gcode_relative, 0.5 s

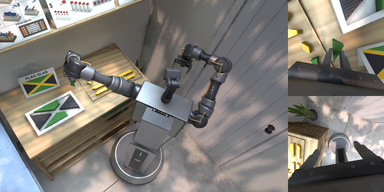R 456 -26 274, 0 0 -100, 0 -100 0, 110. L 82 711 93, 0 0 -100, -42 91 0, 24. Base. Camera -751 62 1574, 54 5 -84, 35 -92 17

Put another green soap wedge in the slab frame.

T2 G91 G1 X-73.7 Y-1.4 Z-0.6 A0.1 B-0.3 C-18.6 S20.5
